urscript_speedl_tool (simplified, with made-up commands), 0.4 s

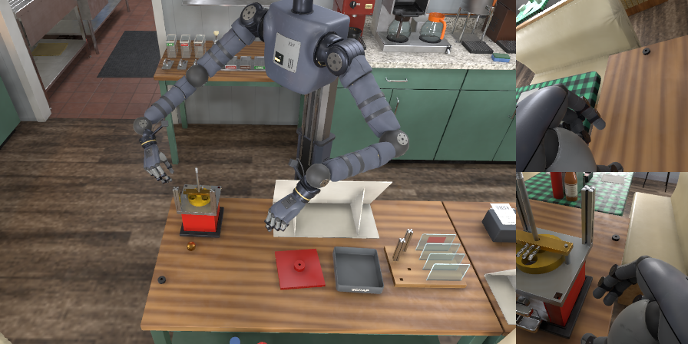R -344 1048 1198, 52 85 -7, -9 -2 -100, 41, tips 15 19 124, 24 75 125, 6 75 125, -10 40 66, -21 39 60. L 73 966 862, -9 99 5, 86 5 50, 27, tips 15 -18 125, 15 -76 126, 6 -44 74, -10 -40 66, -21 -39 60. Base. Camera 2000, 1 65 76, 100 -1 0

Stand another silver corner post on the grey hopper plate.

right: speedl(in_tool([0.000, 0.000, 0.000, 0.00, 0.00, 0.00]), a=5)
right: rq_move(146)
right: set_thumb([0.000, 0.000, 0.000])
right: set_index([0.000, 0.000, 0.000])
right: set_middle([0.000, 0.000, 0.000])
right: set_ring([0.000, 0.000, 0.000])
right: set_little([0.000, 0.000, 0.000])
left: speedl(in_tool([-0.127, 0.179, 0.007, 0.01, 0.00, -0.40]), a=5)
left: rq_move(185)
left: set_thumb([0.000, 0.000, 0.000])
left: set_index([0.000, 0.000, 0.000])
left: set_middle([0.000, 0.000, 0.000])
left: set_ring([0.000, 0.000, 0.000])
left: set_little([0.000, 0.000, 0.000])
set_base([0.000, 0.000, 0.000])
